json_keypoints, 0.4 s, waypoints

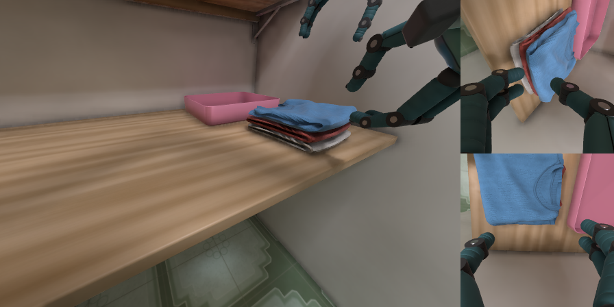R 652 -212 1033, 5 21 -98, 73 66 17, 106, tips 0 -62 146, 12 60 147, -12 61 147. L 434 -181 917, 76 12 -63, 61 18 77, 32, tips 0 25 146, 12 -24 147, -12 -24 147. Base. Head 2 28. Camera 189 3 953, 88 3 -47, 3 -100 0
{"right": {"points": [646.1, -236.9, 1150.0, 605.9, -253.9, 1021.7, 697.3, -170.6, 1043.6], "thumb": [0.0, -62.3, 145.6], "index": [11.5, 60.2, 147.0], "middle": [-11.5, 60.7, 146.8]}, "left": {"points": [341.9, -195.1, 993.1, 449.5, -176.3, 937.0, 417.9, -185.6, 897.1], "thumb": [0.0, 24.9, 145.7], "index": [11.5, -23.6, 147.0], "middle": [-11.5, -24.3, 147.0]}, "base": [0.0, 0.0, 0.000], "head": [0.034, 0.489]}

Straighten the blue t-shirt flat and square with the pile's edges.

{"right": {"points": [646.0, -236.7, 1150.5, 605.8, -253.8, 1022.3, 697.5, -170.3, 1044.2], "thumb": [0.0, -62.6, 145.6], "index": [11.5, 60.5, 146.9], "middle": [-11.5, 60.4, 146.9]}, "left": {"points": [366.1, -62.5, 1003.2, 468.6, -92.2, 942.5, 434.7, -84.4, 903.8], "thumb": [0.0, 25.0, 145.8], "index": [11.5, -23.5, 147.1], "middle": [-11.5, -24.8, 147.0]}, "head": [0.033, 0.489]}
